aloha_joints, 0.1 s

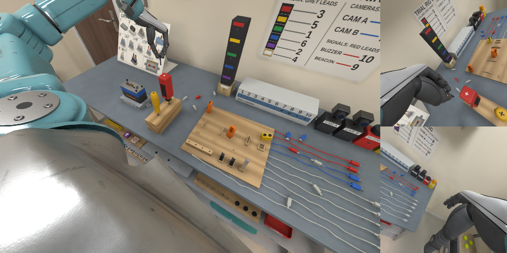R joints 117 93 -73 115 -88 92 -158, 369 -449 405, 0 0 -100, 100 0 0, 96, tips 15 -12 123, 21 106 124, 4 106 125. L joints 83 92 -64 91 100 -75 -10, 411 531 296, -11 -6 -99, -98 18 10, 1, tips 15 -38 124, 24 -54 125, 6 -55 125. Torso joints 378. Base. Head 45 52. Camera 99 53 567, 43 43 -79, 71 -71 0
[1.451, 1.607, -1.115, 1.588, 1.753, -1.306, -0.167, 0.01, 0.015, -0.038, 0.124, 0.024, -0.054, 0.125, 0.006, -0.055, 0.125, 2.044, 1.617, -1.278, 2.006, -1.542, 1.605, -2.751, 1.00, 0.015, -0.012, 0.123, 0.021, 0.106, 0.124, 0.004, 0.106, 0.125, 0.378, 0.000, 0.000, 0.000, 0.785, 0.912]

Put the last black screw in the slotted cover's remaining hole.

[1.430, 1.627, -1.107, 1.467, 1.720, -1.303, -0.153, 0.00, 0.015, -0.040, 0.124, 0.023, -0.053, 0.125, 0.006, -0.054, 0.124, 2.044, 1.617, -1.278, 2.006, -1.542, 1.606, -2.750, 1.00, 0.015, -0.012, 0.123, 0.021, 0.106, 0.124, 0.004, 0.106, 0.125, 0.378, 0.000, 0.000, 0.000, 0.785, 0.912]
